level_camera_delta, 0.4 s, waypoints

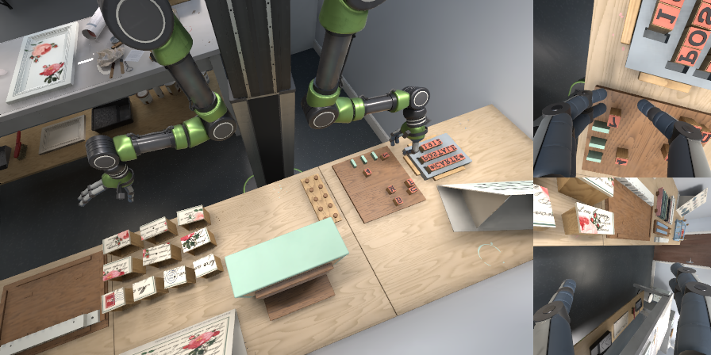R -625 717 306, -67 65 -36, -57 -76 -31, 126, tips 0 -75 146, 12 74 147, -12 74 147. L 480 880 564, -1 100 3, 48 3 -88, 42, tips 0 30 145, 12 -29 146, -12 -29 147. Base. Camera 1799, -9 89 45, 100 10 0

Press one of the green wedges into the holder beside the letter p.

R499500500500500500500i500500500m500500500 L401513489500490501501t500500500i500500500m500500500 B500500500
